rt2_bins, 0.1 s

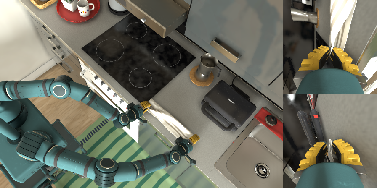R 670 -674 936, 92 -10 -37, -37 4 -93, 14. L 628 -358 935, 92 -6 -38, -37 2 -93, 0. Camera 170 -710 2226, 34 30 -89, 71 -71 3

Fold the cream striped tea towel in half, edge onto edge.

0 128 128 128 128 128 128 220 128 128 128 128 128 128 255
